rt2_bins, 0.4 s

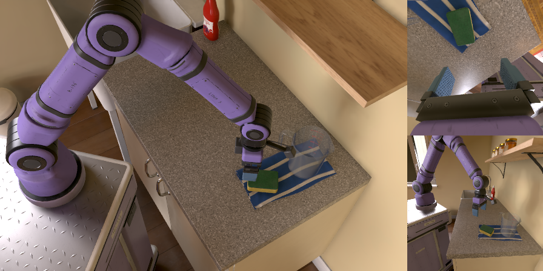R 375 -642 183, 0 0 -100, -99 -13 0, 94. Camera -277 -677 1239, 55 14 -82, 24 -97 -1

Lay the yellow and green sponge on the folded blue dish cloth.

1 128 128 128 128 128 128 1
